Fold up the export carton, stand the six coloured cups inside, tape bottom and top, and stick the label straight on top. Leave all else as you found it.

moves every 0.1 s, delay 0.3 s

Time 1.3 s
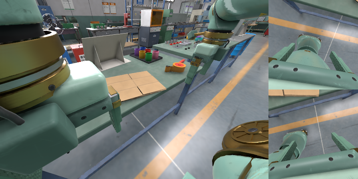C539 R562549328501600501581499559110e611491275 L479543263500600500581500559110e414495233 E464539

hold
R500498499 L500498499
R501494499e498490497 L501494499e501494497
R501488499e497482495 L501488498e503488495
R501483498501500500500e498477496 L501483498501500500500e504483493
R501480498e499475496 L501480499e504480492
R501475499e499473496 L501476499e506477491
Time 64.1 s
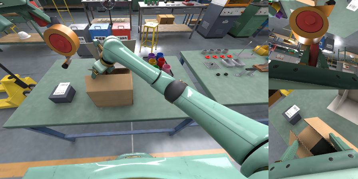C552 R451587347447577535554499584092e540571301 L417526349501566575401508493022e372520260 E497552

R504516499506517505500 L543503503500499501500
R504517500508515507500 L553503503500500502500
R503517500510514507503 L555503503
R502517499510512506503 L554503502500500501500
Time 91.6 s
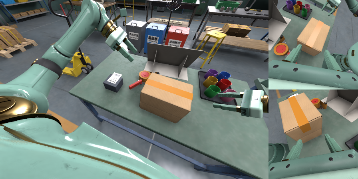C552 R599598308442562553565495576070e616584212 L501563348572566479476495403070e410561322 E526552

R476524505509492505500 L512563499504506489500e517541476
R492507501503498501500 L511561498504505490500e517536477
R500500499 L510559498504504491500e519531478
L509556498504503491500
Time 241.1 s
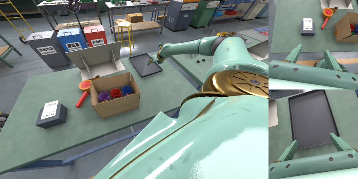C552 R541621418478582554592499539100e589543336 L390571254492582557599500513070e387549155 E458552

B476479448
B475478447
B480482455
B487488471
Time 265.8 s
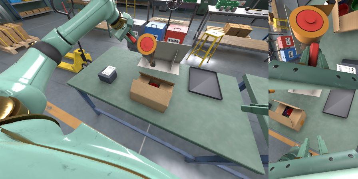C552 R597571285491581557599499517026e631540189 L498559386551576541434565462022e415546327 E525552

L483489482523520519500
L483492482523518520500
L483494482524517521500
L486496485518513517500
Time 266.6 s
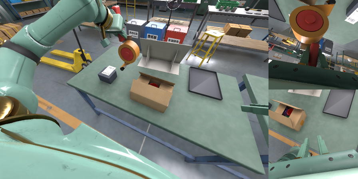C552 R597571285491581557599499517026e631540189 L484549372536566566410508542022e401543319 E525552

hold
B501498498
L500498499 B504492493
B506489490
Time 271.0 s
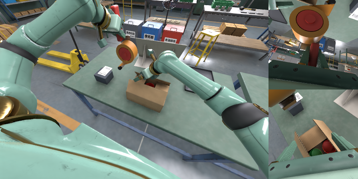C552 R512603354461579548576499565104e579566273 L483548372537566565410509542022e400542319 E525552

R505513498502518500495
R505514498503519501500
R505514497504519502500 L503499497
R503515497505518502500 L521500488500500500500
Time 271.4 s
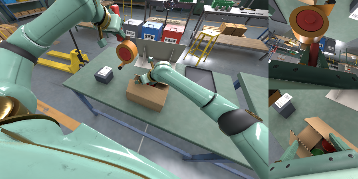C552 R513609353471577556588499547092e579570271 L483548372537566565410509542022e400542319 E525552

R502517498507516501500 L540502480500500501500
R503518499510515501500e491520490 L549503477500500502500
R502517499512514501503 L550503476501501501500
R501516498512512501503 L549503476501501501500
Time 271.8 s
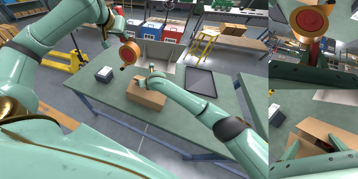C552 R515615353487570570598499519091e576579267 L492549368536566566410507542022e407542324 E525552

R500515498510510501496 L547504477
R500512499507505500500 L547504478500500501500
R501510499505501499500 L547503478
L549502477501501501500
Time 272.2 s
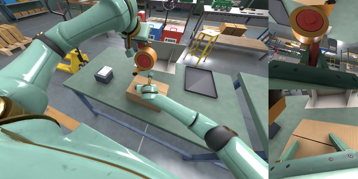C552 R515621353500556583600500501093e572588262 L514551358534567566410505542022e429540332 E525552

L548503477501501502500
L547506478
L546509478500500501500
L546511477e550503487
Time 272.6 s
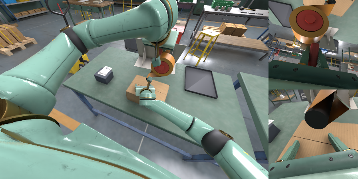C552 R515622353500551586600499500090e571589261 L533553349533566567409502543022e446537334 E525552

L547513477500501501500
R502506500498501500500 L545516478501501502500
L543519479
L535528483
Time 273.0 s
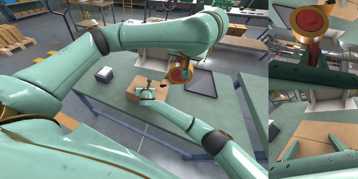C552 R515622353500551586600499500090e571590260 L554558339531567568409499542022e469536330 E525552

L523533490500501500500
L511523496
hold
L499500501499500500500
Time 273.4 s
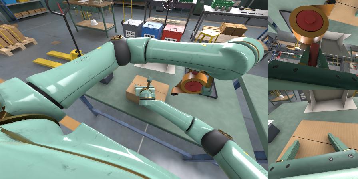C552 R515622353501551586600499499090e571590261 L572570331530566569409497542022e489542320 E525552

hold
hold
hold
hold
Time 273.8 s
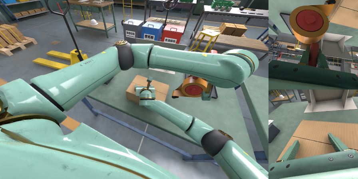C552 R515622353501551586600499499090e571590260 L573573331530567568410497543022e490543319 E525552

hold
L499500501
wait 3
L497521502500500501500
L493543504501500502500
L491546504501500502500
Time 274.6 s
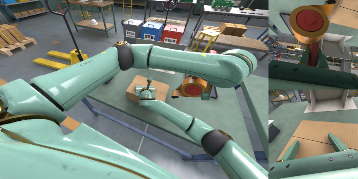C552 R515622353501551586600499499090e571590260 L573573331530567568410497543022e490544319 E525552

L490536503501500502500
L490520503
L490506503
L493500502
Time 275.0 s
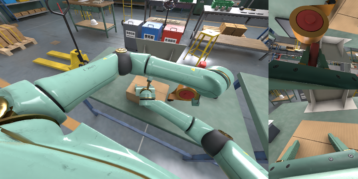C552 R515622353501551586600499499090e571590260 L570589333528567569410494542022e487553319 E525552

hold
hold
hold
hold
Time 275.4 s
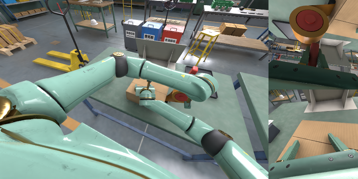C552 R515622353501551586600499499090e571590260 L568593333529566569410496543022e484554321 E525552

L498498502
hold
L498497501
L497493501501500502500
L496487502500500501500
L493483504499500499500
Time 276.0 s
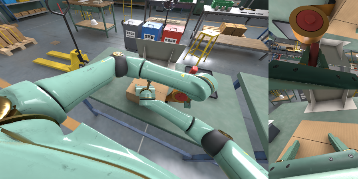C552 R515622353501551586600499499090e571590260 L568593333529567569410496543022e484554321 E525552

L491482505499500497500
L489482507498499495500
L487482508497499494500
L482481509497500492500
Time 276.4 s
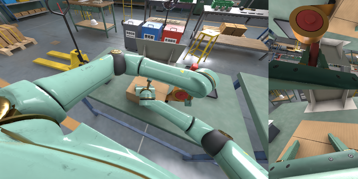C552 R515622353501551586600499499090e571590260 L566588334531567567410499543022e482552323 E525552

L477482512496500490500
L472487514495499490500
L469494514495499490500
L465500516495500490500
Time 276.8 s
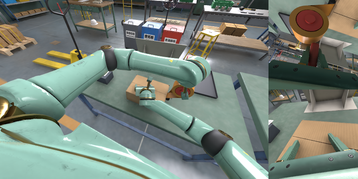C552 R515622353501551586600499499090e571590260 L559580337541566563411515543022e467551329 E525552

L461504519496500491500
L460507520496500492500
R501505499 L463508518496500493500
R501497495498503500500 L465508517496499494500
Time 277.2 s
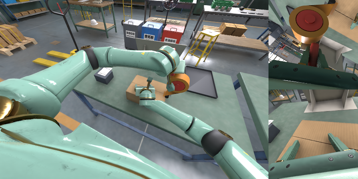C552 R515622353501551586600499499090e571590261 L546577343554562557416536540022e444555332 E525552

R500489489498506500500 L469507515497499496500
R496489482500509500500e489510494 L477506512499500499500
R495496476500512500500e483515490 L483505509500500500500
R495500474500513500500e478518486 L485505508
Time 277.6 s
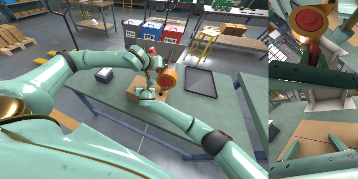C552 R515622352502552586600499497090e571590260 L531578350562557554422550537022e427557329 E525552

R496502475500513500500e477517484 L485504507500500501500
R497509479500511500500e480514486 L485505507499500501500
R497515485500508499500e486510489 L485506507499500500500
R498511492 L481506509499500500500
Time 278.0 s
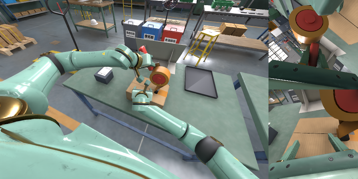C552 R513619342516552584598500482090e565596255 L523579354564555553424554536022e416557325 E525552

R500508496 L476506512499499500500
L474507514499499499500
L474508514499500499500
L475509513498500498500
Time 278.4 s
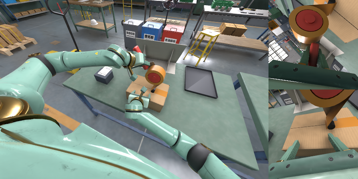C552 R512622336526551582596500471090e559601251 L516580357567554551426557536022e408556322 E525552

L476510513498500498500
L476509513498500498500
L474510513498499498500
L475510512498499498500
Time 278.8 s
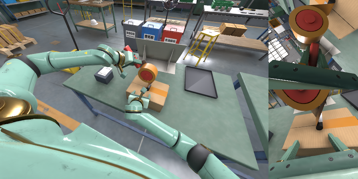C552 R512622336526550583596500470090e559601251 L504582363571550549431565533022e395552314 E525552

L475510512498500498500
L475511513498500498500
L476511513498500498500
L476510513498500498500
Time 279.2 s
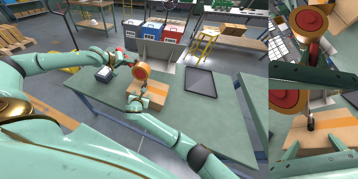C552 R512622336526550583596500470090e559601251 L493584368575546547437572530022e388549308 E525552

L476510513498499498500
L476509513498499498500
L475508513498500498500
L479507512499500498500e496511492
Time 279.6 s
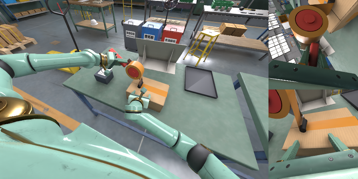C552 R512622336526550583595499470090e559601251 L484587372579541545443578528022e385547305 E525552

L483507510499500498500e497516492
L486506508499500499500e498518492
L486505508500499499500e499519492
L484506509499499498500e500521491
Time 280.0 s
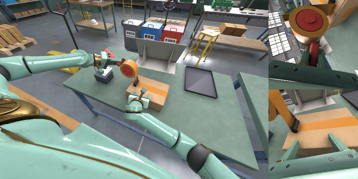C552 R512622336526550582595499470090e559601251 L475589376582538544449582525022e383549301 E525552

L481506510498499497500e502525490
L481507510498499496500e503524491
L483508509498499496500e504521492
L486510508498499497500e507522495
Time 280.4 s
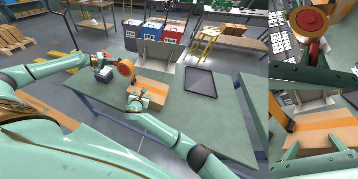C552 R512622336526550583596500470090e559601251 L468591380584534542454586522022e383562296 E525552

L487513508498499495500e511526495
L491520505e514529495
L496526503e517531495
L500529501e520532494
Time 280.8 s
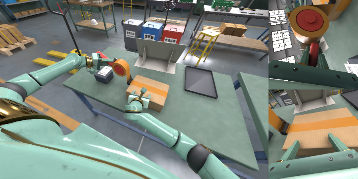C552 R512622335526550583595500470090e559601250 L460595383585531542458588520022e386572293 E525552

L502529500e523532494
L505520499e519525495
L507507497e510514496
L509500496e505508496
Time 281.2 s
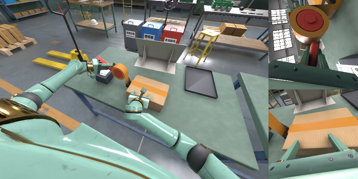C552 R512622336526550582596500470090e559601250 L458608384586530542459589520022e394585291 E525552

L509498495499500498500e504506497
L507498496e503504498
hold
hold
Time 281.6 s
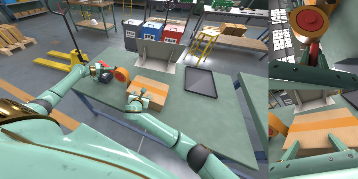C552 R512622336526550583595499470090e559601251 L460611383585530543459589519022e397589289 E525552

hold
Le507506500
hold
L505498499e508507500
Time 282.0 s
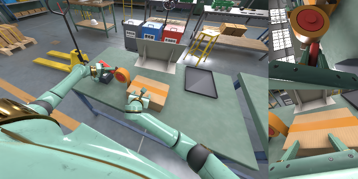C552 R512622336526550583595499470090e559601250 L461611383585530543458589520022e397590289 E525552

L505495499e507508500
L506492499e505505500
L505490498e504504500
L504488498e504503500
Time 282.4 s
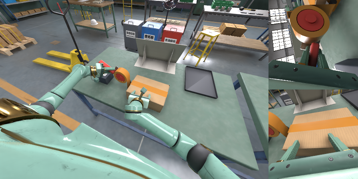C552 R512622336526550583596499470090e559601251 L461611383585531543458589520022e399591288 E525552

L504487498
L504487498
L503487498
L503487499
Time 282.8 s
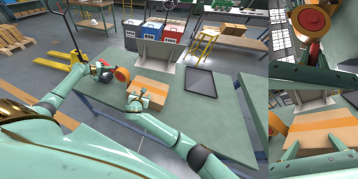C552 R512622335526550583596499470090e559601250 L462608382585531543458588520023e400592288 E525552

L502486500
L502486500
L503486500
L503487500
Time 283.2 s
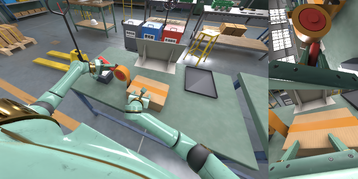C552 R512622336526550583595499470090e559601250 L462603382585531543458589520024e398590288 E525552

L502488500
L500489500
L494492503
L489497506
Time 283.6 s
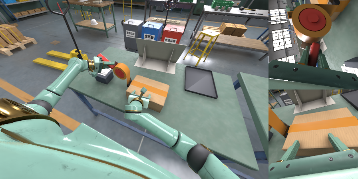C552 R512622336526550583595499470090e559601250 L462599382585531543458589519024e397589289 E525552

L493507506501500502500
L500515502503501505500
L509515497504500508500
L516510493505500512500
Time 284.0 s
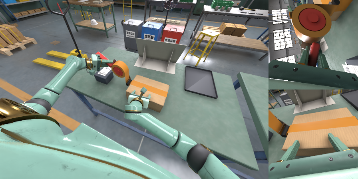C552 R512622336526550583596500470090e559601251 L459596383586529542460590519023e396588290 E525552

L521500489506500514500
L523492487507501514500
L524486487507501515500
L519483490506501513490
